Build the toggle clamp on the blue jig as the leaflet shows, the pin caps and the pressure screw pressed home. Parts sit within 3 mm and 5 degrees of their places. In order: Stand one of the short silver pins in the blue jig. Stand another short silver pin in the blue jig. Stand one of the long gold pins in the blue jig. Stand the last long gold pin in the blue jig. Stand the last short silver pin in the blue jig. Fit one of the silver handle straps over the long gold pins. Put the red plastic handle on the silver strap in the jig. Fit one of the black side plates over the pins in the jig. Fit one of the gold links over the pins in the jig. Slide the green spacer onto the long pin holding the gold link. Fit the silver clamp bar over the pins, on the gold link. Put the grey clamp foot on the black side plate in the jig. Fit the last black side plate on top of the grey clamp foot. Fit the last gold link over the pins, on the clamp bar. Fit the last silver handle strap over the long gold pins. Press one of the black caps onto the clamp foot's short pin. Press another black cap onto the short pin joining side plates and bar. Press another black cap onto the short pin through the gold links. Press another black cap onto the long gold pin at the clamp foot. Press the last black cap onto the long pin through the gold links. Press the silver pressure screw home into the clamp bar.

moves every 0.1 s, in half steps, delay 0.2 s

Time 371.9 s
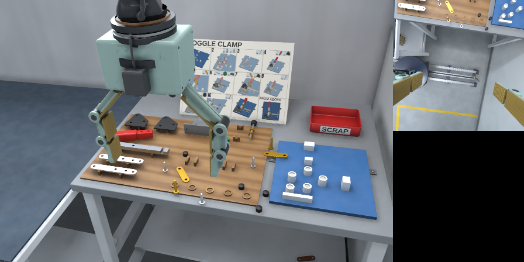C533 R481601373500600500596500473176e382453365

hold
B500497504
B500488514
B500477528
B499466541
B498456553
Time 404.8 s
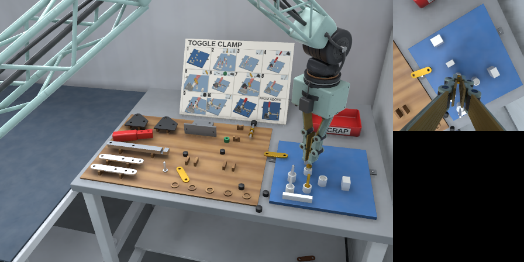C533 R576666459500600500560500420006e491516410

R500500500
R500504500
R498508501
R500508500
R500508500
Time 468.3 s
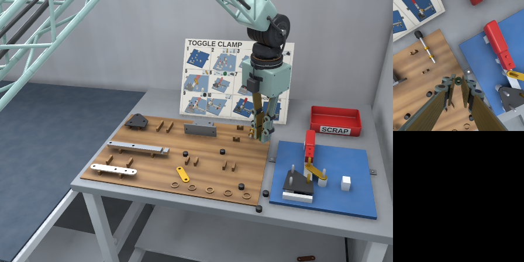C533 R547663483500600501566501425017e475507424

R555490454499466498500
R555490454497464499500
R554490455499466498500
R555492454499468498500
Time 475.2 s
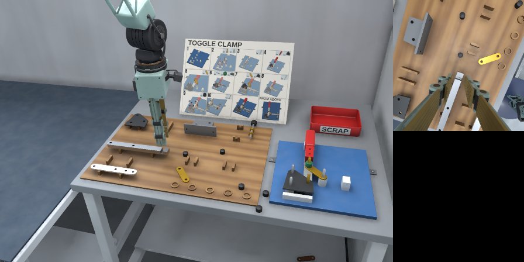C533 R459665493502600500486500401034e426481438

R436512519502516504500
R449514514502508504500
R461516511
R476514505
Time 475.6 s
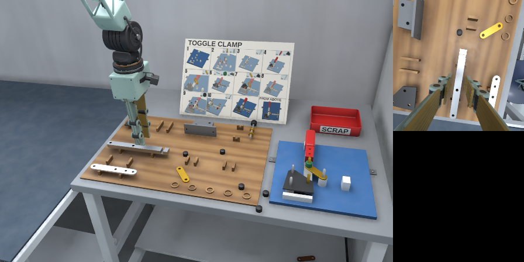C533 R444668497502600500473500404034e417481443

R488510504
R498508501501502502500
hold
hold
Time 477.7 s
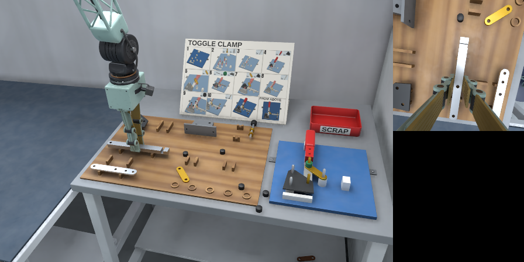C533 R440676498500600501473500404021e418486448

R506480499
R517468494
R532464488
R552466483
R572470478
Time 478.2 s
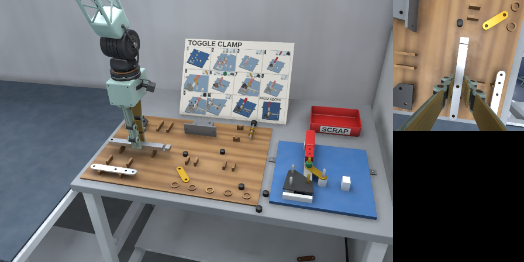C533 R444671496500600501473501404021e419483444

R587478472
R596486468
R599488466
R601488465498500496500
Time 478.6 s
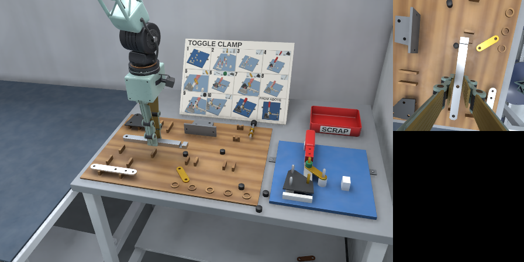C533 R462666490498600501473500404021e430481436

R601490465
R599490466
R599490466
R600488468
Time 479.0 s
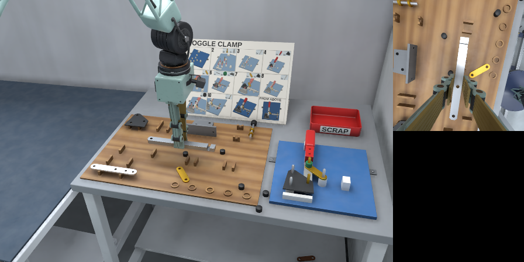C533 R484664482498600500473500404021e443483429

R602490467
R601490465
R602490467
R600488468
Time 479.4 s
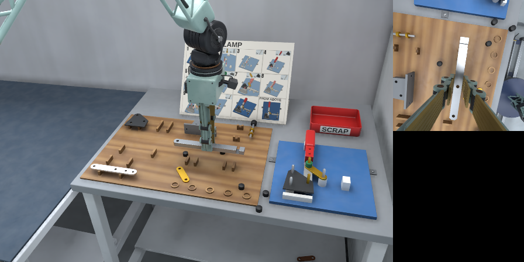C533 R507662474498600500473500404021e455486422

R600490468
R599490466
R601490465
R602490467
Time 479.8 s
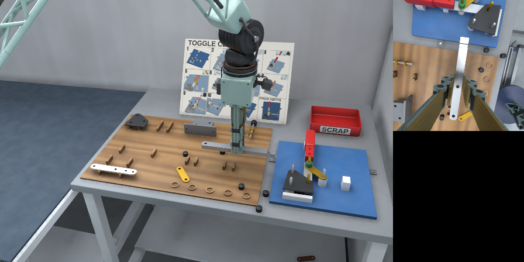C533 R529661467498600500473500404021e466491416

R602490467
R600490468
R600490468
R602492467
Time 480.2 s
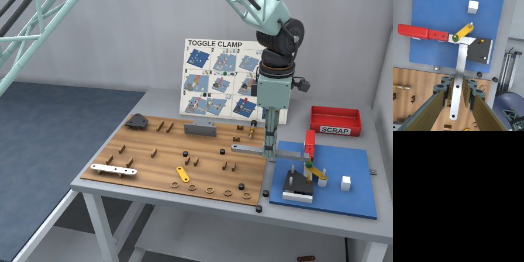C533 R551659459498600500473499404021e477498410

R596492468
R589494469
R581500473
R570504479
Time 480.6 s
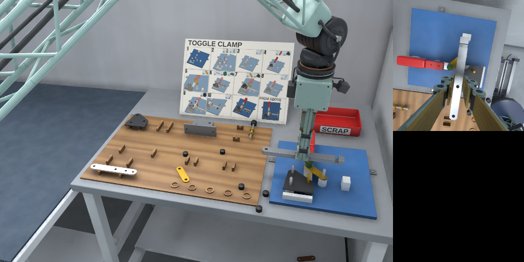C533 R573657451498600500473499404021e488507404

R554510482
R538516487
R526518494
R513514498
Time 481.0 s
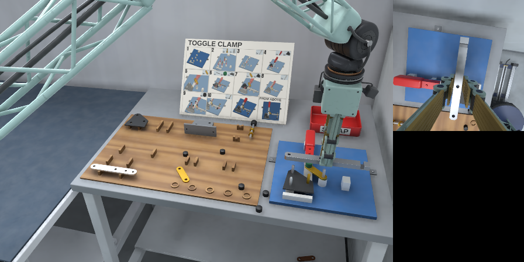C533 R585660447499600500473500404021e495515402

R502506499
R500500500
hold
hold
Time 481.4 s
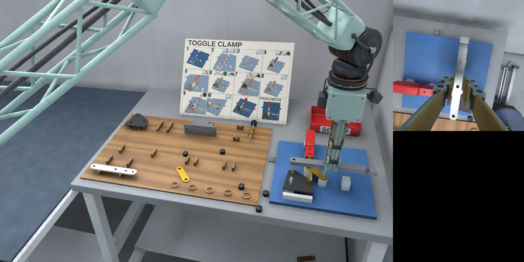C533 R587663446500600500473500404021e496517402

hold
R498498496
R496500493501502502500
R497502495
R499504498
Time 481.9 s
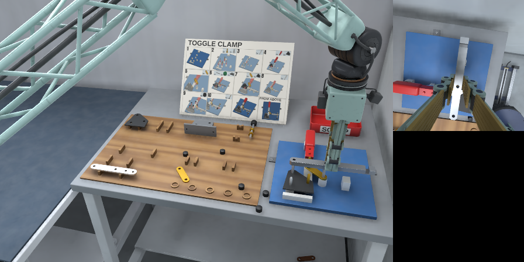C533 R587663446500600500473500404021e496517402

R500508500
R500508500
R498508501
R498506501
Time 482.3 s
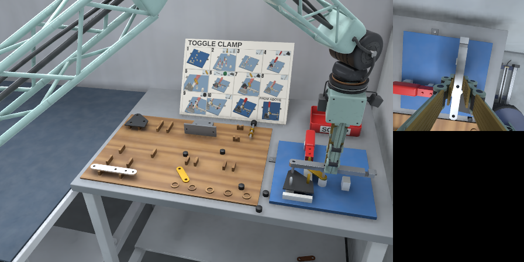C533 R587665445499600500472500404021e497518402

R500506500
R500506500
R500506500
R500506500
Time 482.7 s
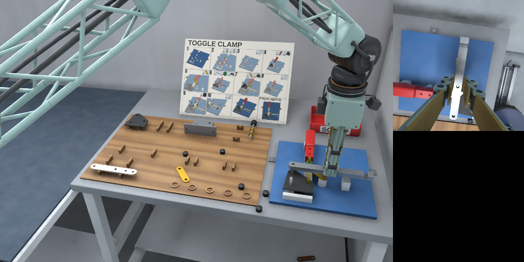C533 R586667446499600500472500404021e498519402

R500506500
R500506500
R500506500
R500506500
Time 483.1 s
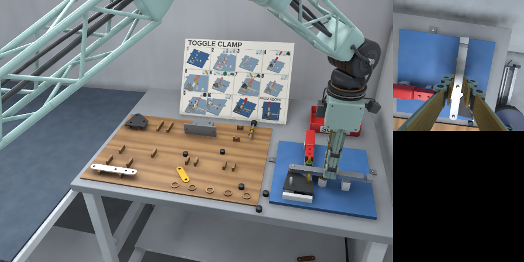C533 R586669446499600500472500404021e498521402

R500504500
hold
R500496500
hold
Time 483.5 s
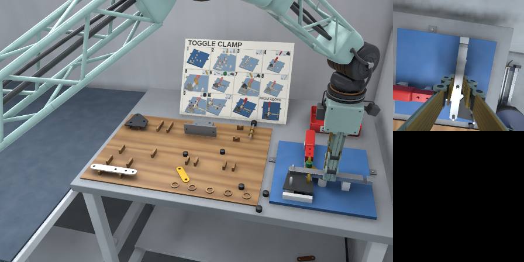C533 R587671446499600500472500404021e498521402

hold
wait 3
R500500500500500500510
R500500500500500500509
hold
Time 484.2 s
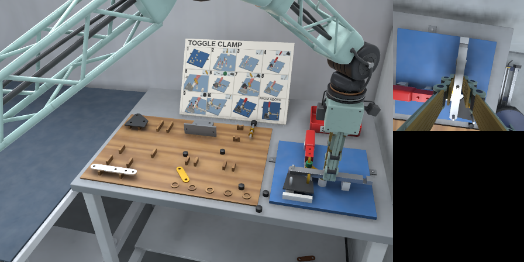C533 R587671446499600500472500404022e499521402

hold
R499496498
R499480498
R498466501
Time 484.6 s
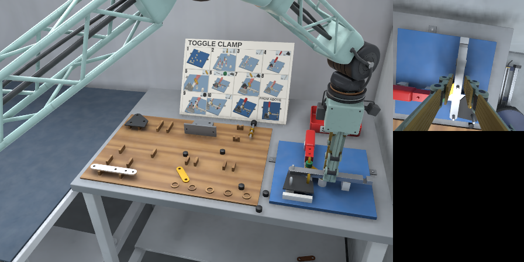C533 R587670446499600500472500404031e498521402

R497460504
R489462510500498500540
R472470525500496500540
R455480540498490501540
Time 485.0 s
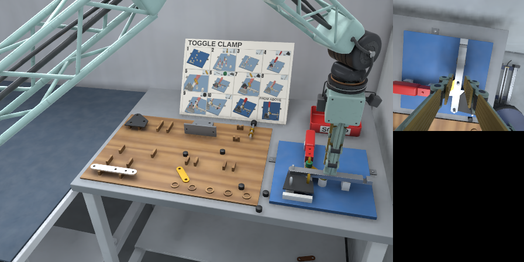C533 R585662446499600501473501404031e496516402

R442488554498480501540
R432496561500470500540
R430498562500466500528
R432500561501464502500
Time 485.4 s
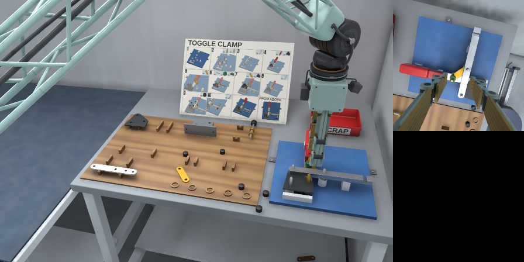C533 R573659458500600500487500401076e488510408

R432504561499462503500
R432504561499462503500
R433502563501464502500
R432502561501464502500
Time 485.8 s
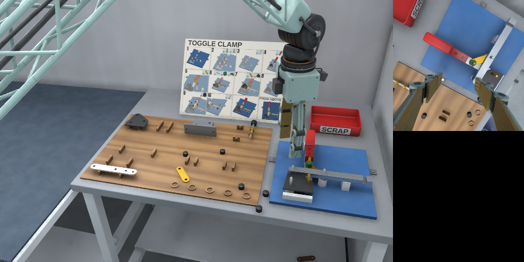C533 R558660471500600500516500401090e480506417

R431504559501462502500
R432504561501464502500
R432504561501464502500
R432502561501464502500
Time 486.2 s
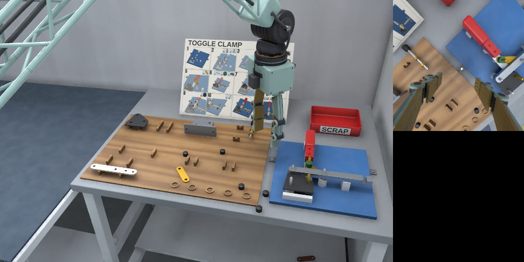C533 R543661485500600499544499410090e471504425

R432504561501464502500
R431504559501462502500
R431504559501462502500
R432502561501464502500
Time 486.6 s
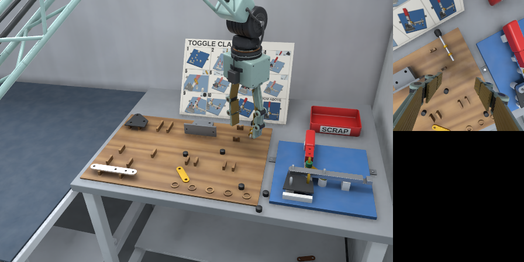C533 R528662499500600499568499426090e463503434

R432502561503464501500
R434504560503464501500
R434504560501464502500
R437508558501468502500
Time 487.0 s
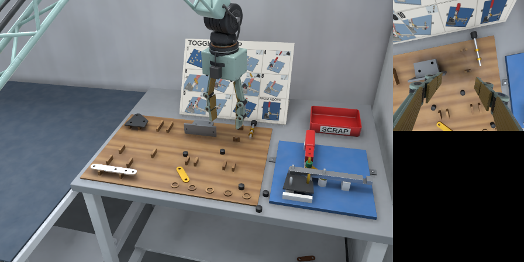C533 R513662512501600500586499449090e454503442

R443510551501474502500
R452510542501482502500
R462514535501490502500
R472514525504496503500
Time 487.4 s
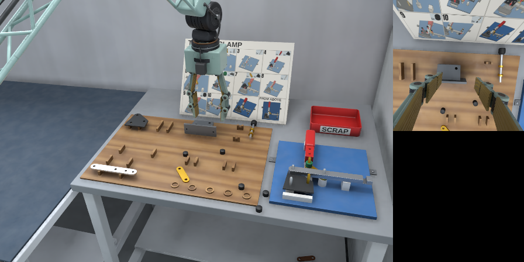C533 R501664524501600499595499467090e447506450

R485512514
R494508505503500501500
R497506504
hold
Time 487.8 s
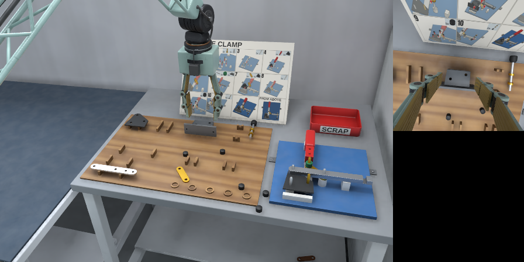C533 R497667528500600500595500469090e445508452

hold
R499512498
R498526496
R499536498
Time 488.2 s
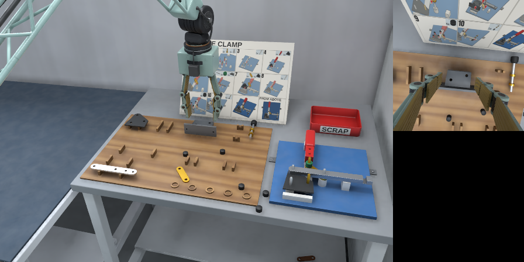C533 R497668528500600500595500469090e445508452

R499536498
R500526500
R500516500
hold
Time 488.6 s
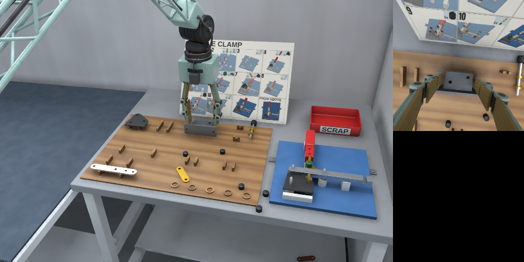C533 R496675527500600500595500469090e447512454

hold
R500500500
R500500500500500500460
R500502500500500500460
R500500500500500500460
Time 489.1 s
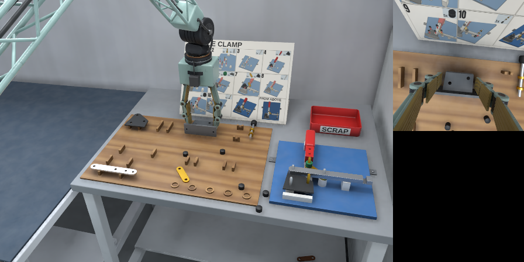C533 R496676527500600500595500469090e447513455

R500500500500500500460
R500500500500500500490
R500500500500500500490
R500492500500500500490
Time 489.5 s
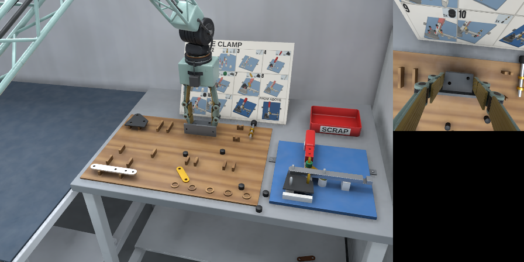C533 R496676527500600500595500469077e447513455

R500478500
R503466496
R508460489
R519462475
R531466460
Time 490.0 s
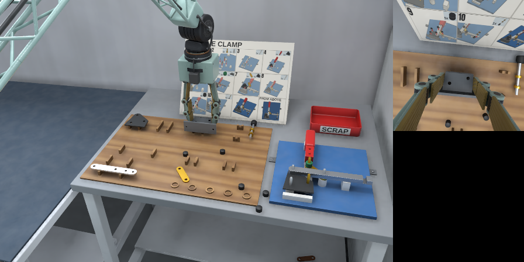C533 R497671527500600501595500469077e446508452

R546472444
R556476429
R564482421
R564486419
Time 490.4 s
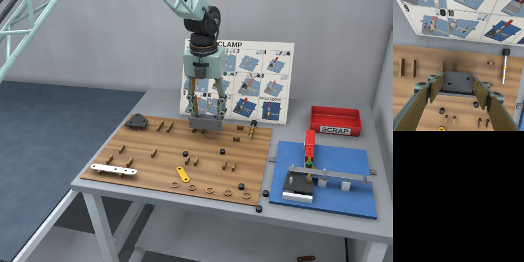C533 R505664517500600501595500469077e451502443

R564488417
R564490419
R564488419
R564488419
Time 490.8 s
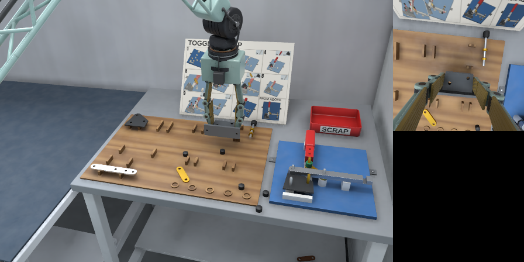C533 R519662498500600501595501469077e459498432

R564486419
R564488419
R564490417
R564490417
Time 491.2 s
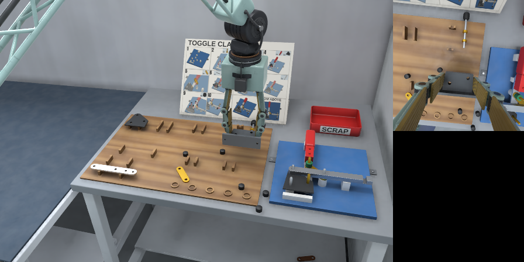C533 R533659480500600501595501469077e467496420

R564488419497500499500
R564488419
R562490422
R557494427
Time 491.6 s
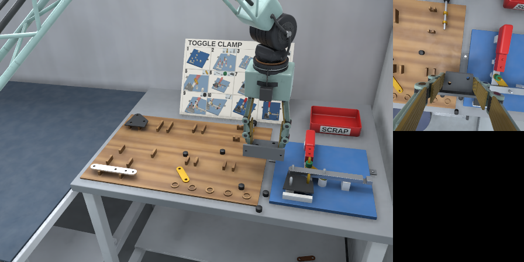C533 R547657461499600501595501469077e475495409

R551500437
R544506445
R534514456
R525520470
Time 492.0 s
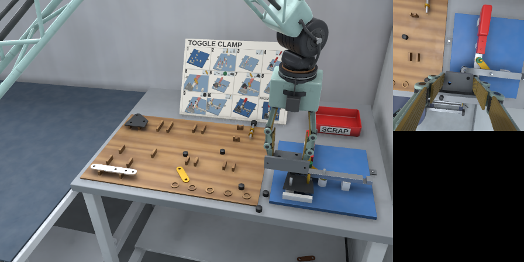C533 R559656446499600501595501469077e481496400

R515520481
R507514492
R501508497
hold
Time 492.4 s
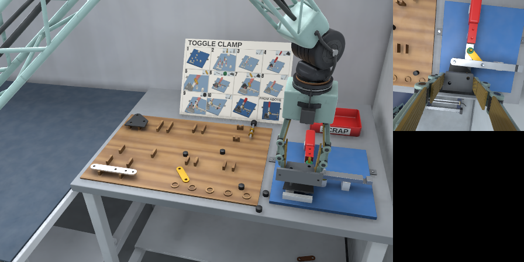C533 R564661439499600500595501469077e485499399

hold
hold
R501500502
R501502502
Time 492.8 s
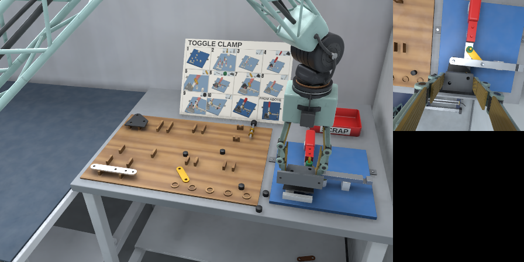C533 R564662439500600500595500469077e485499399

R500506500
R500508500
R500508500501500497500
R500508500
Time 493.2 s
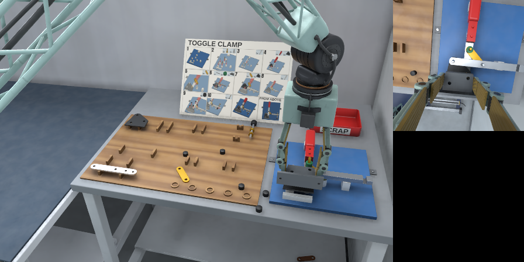C533 R564663439500600500595500469077e485500399

R500508500500500500500
R500510500
R500510500
R500508500
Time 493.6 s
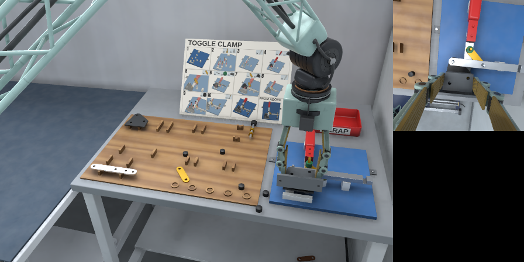C533 R564665439500600500595500469077e486501399

R500508500
R499508498
R500508500
R500508500
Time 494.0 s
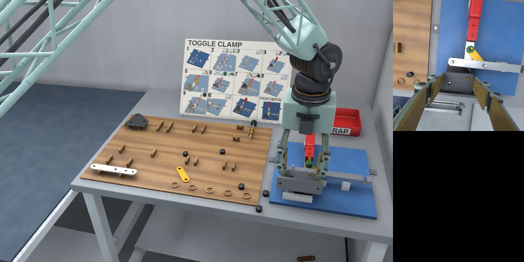C533 R564667439500600500595500469077e487502400

R500508500
R500508500
R500508500
R500508500
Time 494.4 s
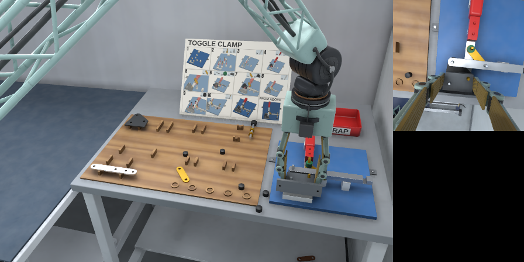C533 R564670439500600500595500469077e487504400

R500506500
hold
hold
R500500500500500500510
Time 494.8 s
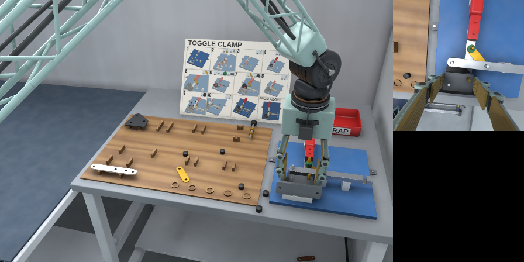C533 R564671439500600500595500469077e488504400

hold
hold
hold
R498498501
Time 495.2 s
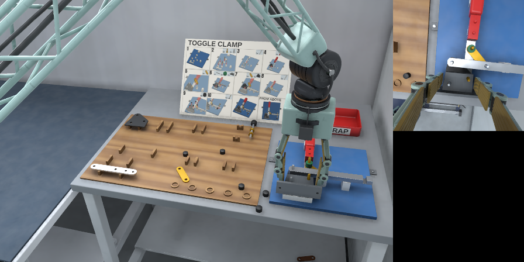C533 R564671439500600500595500469087e488504400

R498486501
R500472500
R499460498
R496456502500500500503
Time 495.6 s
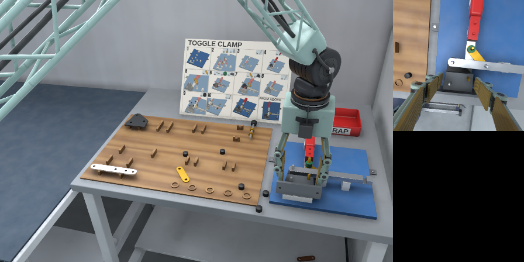C533 R564668439500600500595500469087e487503400

R484462513
R469476527
R450486543
R433492554
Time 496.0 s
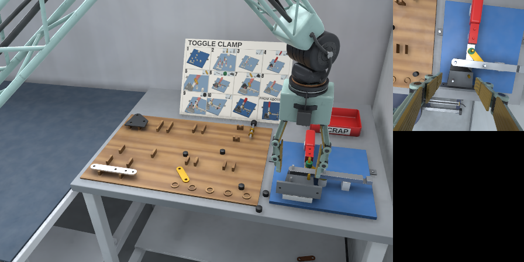C533 R560660442501600501595500469090e482497400

R421498562
R419502565
R419506567
R419508565
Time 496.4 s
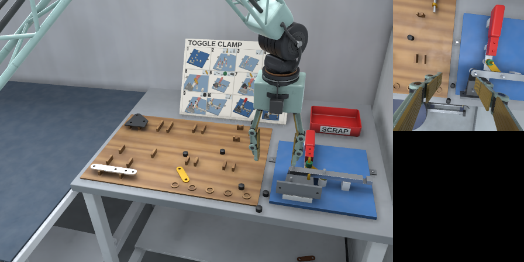C533 R544659456502600500595499469090e472492409

R419506565
R417506566
R418508568
R417506566
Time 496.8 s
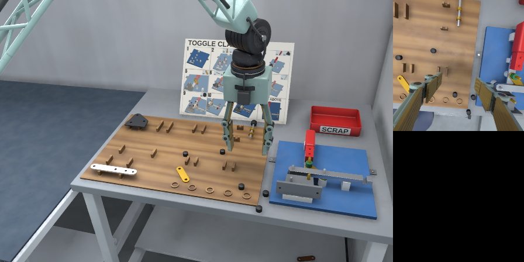C533 R526661471502600500595498469090e463490419

R419506565
R419506567
R419508567
R419506565
